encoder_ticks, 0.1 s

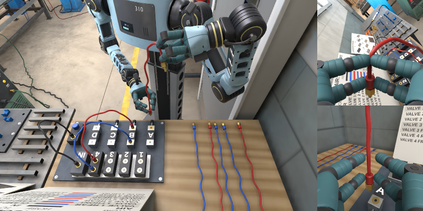R joints -11 17 -59 113 -26 -5 115, 298 161 1007, 52 85 -3, 85 -52 0, 13, tips 18 -14 131, 19 15 131, -19 13 131, -19 -16 131. L joints 11 36 48 139 111 -95 30, 344 250 1318, 53 -80 -29, -67 -20 -71, 0, tips 19 7 108, 19 -7 108, -19 -12 108, -19 12 108. Torso joints 805. Base. Camera 670 483 1591, -52 -38 -77, -53 84 -6
1921,2242,1376,3335,1752,1992,3353,13,18,-14,131,19,15,131,-19,13,131,-19,-16,131,2168,2461,2591,3626,3307,966,2394,0,19,7,108,19,-7,108,-19,-12,108,-19,12,108,805,0,0,2048

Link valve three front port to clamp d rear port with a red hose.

1921,2242,1376,3335,1752,1992,3353,4,18,-9,131,19,10,131,-19,7,131,-19,-11,131,2168,2461,2591,3626,3307,966,2395,0,19,1,103,19,2,100,-19,-1,100,-19,1,101,805,0,0,2048
